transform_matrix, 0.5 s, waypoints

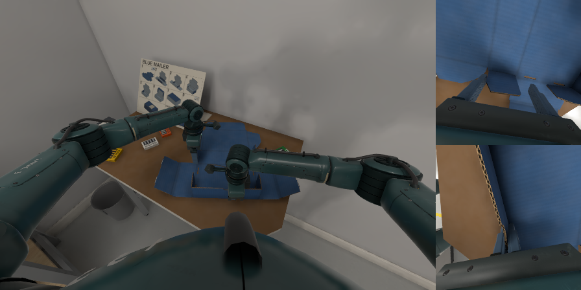R 396 -18 27, 1 0 -100, 100 8 1, 2. L 562 145 56, 1 1 -100, -100 -8 -1, 89. Base. Camera 109 8 574, 70 7 -71, 10 -99 0
right matrix: -0.076 0.997 0.005 0.396 0.997 0.076 0.004 -0.018 0.003 0.006 -1.000 0.027; gripper: 0.002
left matrix: 0.080 -0.997 0.006 0.562 -0.997 -0.080 0.013 0.145 -0.012 -0.007 -1.000 0.056; gripper: 0.089
base: 0.000 0.000 0.000

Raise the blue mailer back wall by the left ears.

right matrix: -0.076 0.997 0.011 0.397 0.997 0.076 0.004 -0.018 0.003 0.011 -1.000 0.023; gripper: 0.000
left matrix: 0.079 -0.997 -0.007 0.517 -0.997 -0.079 0.012 0.140 -0.012 0.006 -1.000 0.081; gripper: 0.088
